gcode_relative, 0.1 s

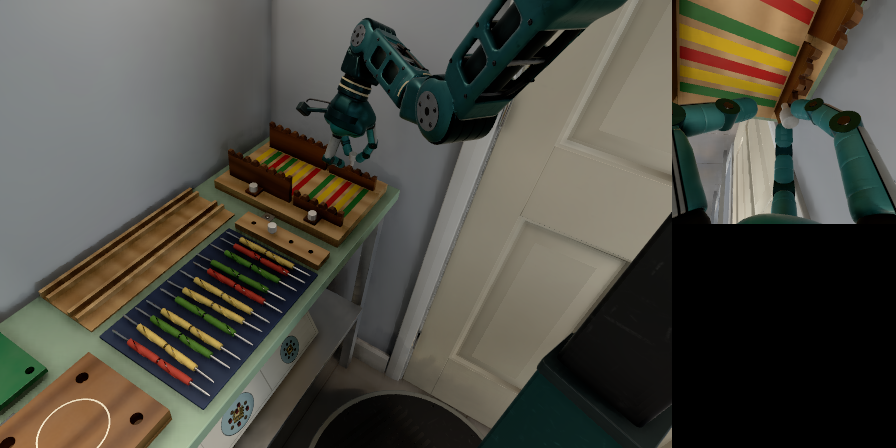R 483 -107 114, 10 -26 -96, 23 -93 28, 29, tips 0 -35 140, 15 8 155, -15 8 155. Base. Camera -108 453 653, 54 -50 -67, -60 -79 10

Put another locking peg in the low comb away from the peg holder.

G91 G1 X7.2 Y-11.2 Z-11.8 A0.0 B0.0 C0.0 S14.4
